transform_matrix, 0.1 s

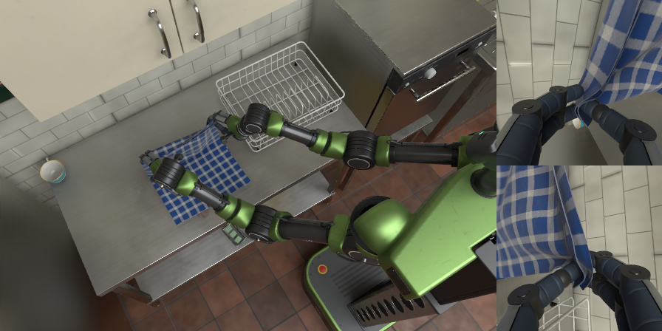R 721 354 1108, 81 41 -41, 44 4 90, 0, tips 0 -4 145, 12 7 147, -12 2 146. L 711 620 1108, 88 20 -43, -42 -9 -90, 0, tips 0 8 145, 12 -4 147, -12 -4 146. Camera 12 596 2360, 36 -19 -91, -51 -86 -3
right matrix: -0.386 0.437 0.812 0.721 0.911 0.039 0.411 0.354 0.148 0.898 -0.413 1.108; gripper: 0.000; thumb: 0.000 -0.004 0.145; index: 0.012 0.007 0.147; middle: -0.012 0.002 0.146
left matrix: 0.221 -0.421 0.880 0.711 -0.975 -0.093 0.201 0.620 -0.003 -0.902 -0.431 1.108; gripper: 0.000; thumb: 0.000 0.008 0.145; index: 0.012 -0.004 0.147; middle: -0.012 -0.004 0.146

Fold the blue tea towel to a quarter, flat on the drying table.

right matrix: -0.309 0.509 0.803 0.700 0.937 0.018 0.349 0.353 0.163 0.861 -0.482 1.085; thumb: 0.000 0.018 0.133; index: 0.012 -0.012 0.139; middle: -0.012 -0.014 0.138
left matrix: 0.177 -0.485 0.856 0.688 -0.984 -0.058 0.171 0.621 -0.033 -0.872 -0.488 1.085; thumb: 0.000 -0.013 0.134; index: 0.012 0.014 0.138; middle: -0.012 0.012 0.139
